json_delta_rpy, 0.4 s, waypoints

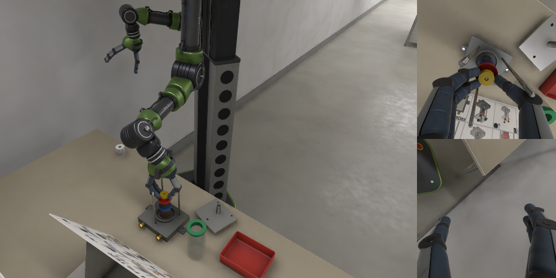R 270 -220 272, 52 0 -85, 85 0 52, 126, tips 0 -75 146, 12 74 147, -12 74 147. L 282 523 132, 0 0 -100, -78 62 0, 22, tips 0 21 145, 12 -19 147, -12 -16 146. Base. Camera 442 1222 882, -33 -73 -59, -92 38 4

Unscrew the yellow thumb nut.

{"right": {"position": {"x": 0.0, "y": 1.0, "z": 0.1}, "index": {"index_x": 0.0, "index_y": -0.1, "index_z": 0.0}, "middle": {"middle_x": 0.0, "middle_y": -0.1, "middle_z": 0.0}}, "left": {"position": {"x": 0.2, "y": -0.1, "z": -0.3}, "rotation": {"roll": 0.0, "pitch": 0.1, "yaw": -24.3}, "grip": 0.22, "thumb": {"thumb_x": 0.0, "thumb_y": 1.9, "thumb_z": 0.0}, "index": {"index_x": 0.0, "index_y": -4.1, "index_z": 0.1}, "middle": {"middle_x": 0.0, "middle_y": -5.1, "middle_z": 0.0}}, "base": {"forward": -0.4, "left": -0.1, "turn_left": 0.0}}
